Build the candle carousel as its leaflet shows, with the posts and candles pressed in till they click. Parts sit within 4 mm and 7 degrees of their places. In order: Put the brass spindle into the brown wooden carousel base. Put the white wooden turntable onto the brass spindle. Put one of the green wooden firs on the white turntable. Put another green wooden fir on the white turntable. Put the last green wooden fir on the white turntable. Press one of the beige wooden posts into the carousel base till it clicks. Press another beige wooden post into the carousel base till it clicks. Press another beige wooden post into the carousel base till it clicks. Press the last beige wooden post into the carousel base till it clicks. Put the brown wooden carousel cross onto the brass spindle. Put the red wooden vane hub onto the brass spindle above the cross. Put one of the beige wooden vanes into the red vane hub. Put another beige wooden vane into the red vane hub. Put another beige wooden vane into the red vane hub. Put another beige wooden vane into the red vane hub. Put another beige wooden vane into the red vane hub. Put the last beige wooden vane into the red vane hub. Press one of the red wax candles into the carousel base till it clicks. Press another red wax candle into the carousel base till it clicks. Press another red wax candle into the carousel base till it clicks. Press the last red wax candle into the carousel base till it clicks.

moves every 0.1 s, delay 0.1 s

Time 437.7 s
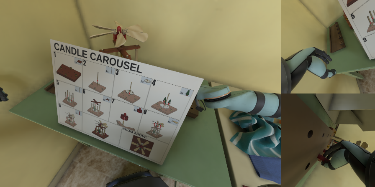C550 R545582331494550587400498494011t513527604i520550606m505551605e631536259 L404566285500600500516500401027t512481604i520441605m505441605e381513192 E486532

R501482499
R500479498
R498481498t500501500
R491484497500498500500
R483487495500496500500
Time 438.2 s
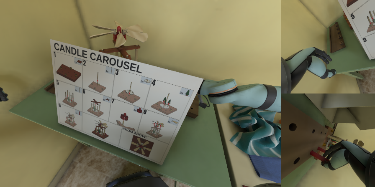C550 R544574331494550587400498494011t513526604i520549605m505551605e630529258 L404566285500600500516500401027t512481604i520441605m505441605e381513192 E486532

R476487493500493501500
R471487492500489502500
R468488490499485502500
R467490490498483502500
R465492491497482502500
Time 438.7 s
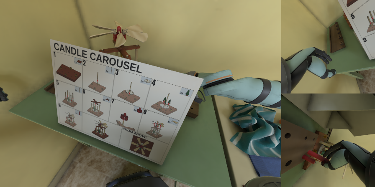C550 R530568328479550584403496478011t513526604i520549605m505551605e627537266 L404566285500600500516500401027t512481604i520441605m505441605e381513192 E486532

R463494492496482502500
R458496492495483501500
R452498492494485500500
R449500495495489499500
R449502500497493499500
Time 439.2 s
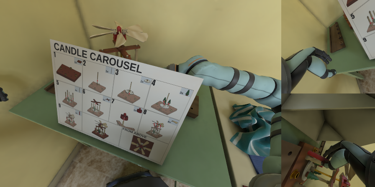C550 R507566323453556568415491449011t513526604i520549605m505551605e615547284 L404566285500600500516500401027t512481604i520441605m505441605e381513192 E486532

R452502507500499498500
R457501512503504498500
R464500515505506499500
R473502516506507500500
R484504512505506500500
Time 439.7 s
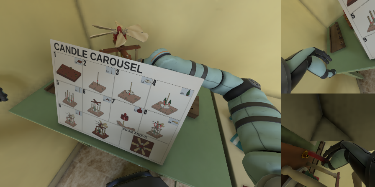C550 R481568328454558568415495447010t513527604i520548605m505551605e591553300 L404566284500600500516500401027t512481604i520441605m505441605e381513192 E486532

R492505507504504500500
R497503503
Rm500499500
hold
hold
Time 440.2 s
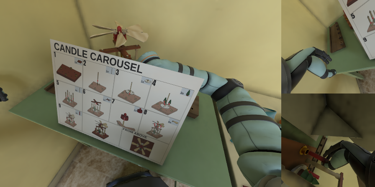C550 R476570332459554573412498452010t513527604i520548605m505550605e585556302 L404566284500600500516500401027t512481604i520441605m505441605e381513192 E486532

R501499499500501500500i500499500
hold
Rt500501500
hold
Rm500499500
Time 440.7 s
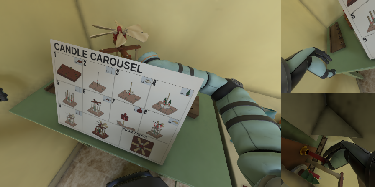C550 R476570332459554574412498453010t513527604i520548605m505550605e585556302 L404566284500600500516500401027t512481604i520441605m505441605e381513192 E486532

hold
R501498500t500502500
R501499501m500498500
Ri500499500
Rm500498499
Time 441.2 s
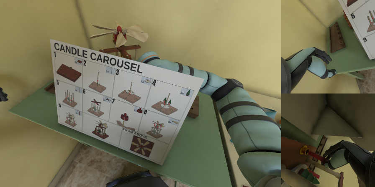C550 R476570332459554574412498453009t513527605i520548605m505550606e585556302 L404566284500600500516500401027t512481604i520441605m505441605e381513192 E486532

R501498499t500502499i500498500m500498499
hold
R502498499500499500500
R502497498500498499500
R502496498499498498500
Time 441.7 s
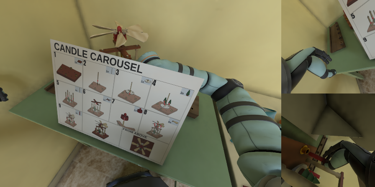C550 R476570333459554574412498452008t513527604i520546605m505549605e585556302 L404566284500600500516500401027t512481604i520441605m505441605e381513192 E486532

R502497498499498497500
R502498498499498497500
R502497498500498498500
R503497498500498498500
R503498499499498498500
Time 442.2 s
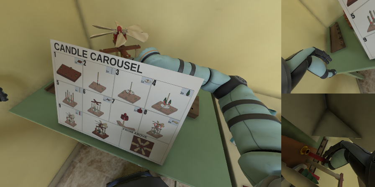C550 R477569332459557571414502449008t513527604i520546605m505549605e585553302 L404566284500600500516500401027t512481604i520441605m505441605e381513192 E486532

R502498499499498498500
hold
hold
hold
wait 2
R501499496
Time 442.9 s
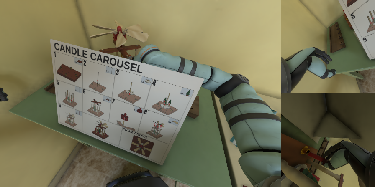C550 R477569332458558570416504446008t513527604i520546605m505549605e585551302 L404566284500600500516500401027t512481604i520441605m505441605e381513192 E486532

R501500494
R502501495
R502502498
R501503499
R500504500
